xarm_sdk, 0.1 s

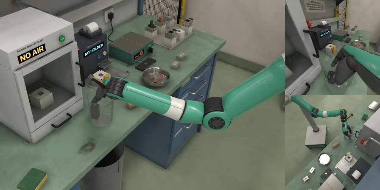R 442 678 121, 26 50 -83, 89 -46 0, 16, tips 23 33 153, 24 82 155, 9 56 79. Camera -631 689 973, 77 -15 -61, -17 -99 4
arm.set_servo_cartesian([442.5, 678.2, 121.0, -180.0, -34.0, 62.8])
arm.set_gripper_position(111)
arm.move_thumb(22.7, 32.7, 152.8)
arm.move_index(24.0, 81.6, 154.7)
arm.move_middle(8.6, 55.7, 78.9)

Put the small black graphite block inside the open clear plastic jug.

arm.set_servo_cartesian([442.2, 676.1, 123.8, -179.9, -34.0, 62.8])
arm.set_gripper_position(121)
arm.move_thumb(21.7, 31.7, 152.8)
arm.move_index(23.0, 83.6, 154.7)
arm.move_middle(8.6, 54.7, 84.9)
